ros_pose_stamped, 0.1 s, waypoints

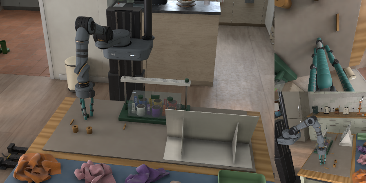R 538 -97 24, 0 0 -100, 51 -86 0, 38. Base. Camera 2205 544 1141, -86 -17 -48, -19 98 -2
pose: {position: {x: 0.5383, y: -0.0965, z: 0.0243}, orientation: {x: -0.965, y: -0.262, z: 0.001, w: 0.002}}
gripper: {position: 0.0377}
base: {forward: 0.0000, left: 0.0000, turn_left: 0.000}

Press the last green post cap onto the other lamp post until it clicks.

pose: {position: {x: 0.5382, y: -0.0966, z: 0.0244}, orientation: {x: -0.964, y: -0.264, z: 0.001, w: 0.002}}
base: {forward: 0.0000, left: 0.0005, turn_left: 0.000}
